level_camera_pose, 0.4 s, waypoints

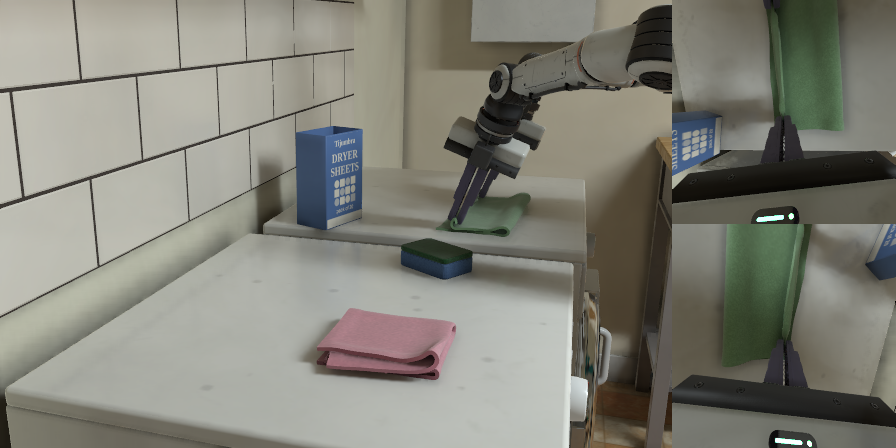R 294 329 1448, -37 93 4, -86 -36 36, 4. L 215 327 1248, -25 91 34, 88 36 -30, 3. Camera 358, 0 27 96, 100 0 0
R573582612463593504414464536004 L554582562475591534588536470003

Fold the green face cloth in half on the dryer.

R573583612462592505414463535001 L554582562474590534588537470000
